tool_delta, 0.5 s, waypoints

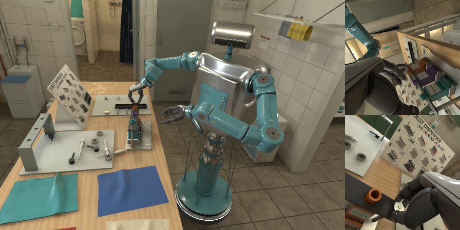R -176 593 1172, 0 100 0, -99 0 14, 16, tips 15 30 124, 24 60 125, 5 62 125. L 8 540 913, -88 47 -3, 5 2 -100, 59, tips 15 -10 125, 24 -84 126, 7 -84 126. Base. Camera 740, 4 49 87, 100 -8 0

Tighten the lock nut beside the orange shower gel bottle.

R499499501500500518485t502523491i498489496m500487494 L500500500500500500501t500500500i500500500m500500500 B500500500
